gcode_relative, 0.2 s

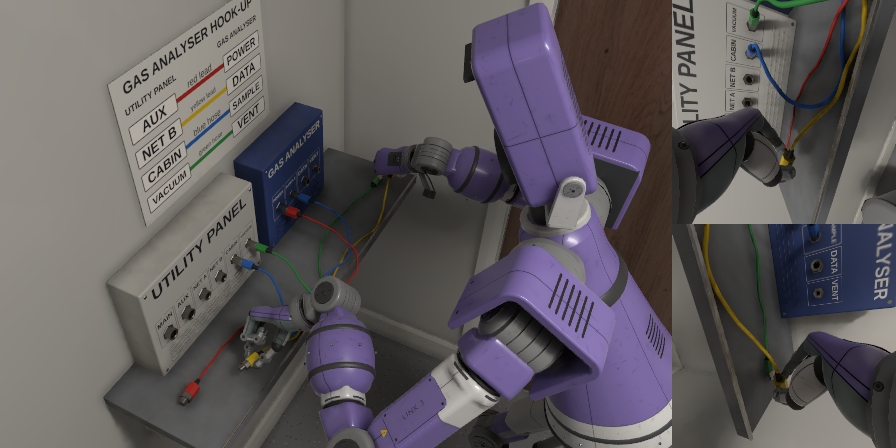R 507 -412 53, 18 -66 -73, 96 29 -2, 5, tips 15 33 124, 15 62 125, 7 45 63, -10 43 56. L 515 224 51, 21 65 -73, -95 32 1, 6, tips 15 -31 124, 16 -60 126, 7 -45 64, -10 -42 57. Base. Camera 23 821 1108, 34 -65 -68, -89 -46 0

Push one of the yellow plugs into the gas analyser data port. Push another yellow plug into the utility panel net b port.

T1 G91 G1 X10.1 Y24.6 Z11.3 A0.1 B0.1 C11.7 S0.0
T1 M100 (thumb) 0.3 2.5 -0.9
T1 M100 (index) 0.9 -3.2 -2.2
T2 G91 G1 X9.1 Y-13.5 Z12.5 A0.1 B0.0 C-11.1 S0.0
T2 M100 (thumb) 1.1 -2.0 -1.0
T2 M100 (index) 0.0 2.2 -1.3
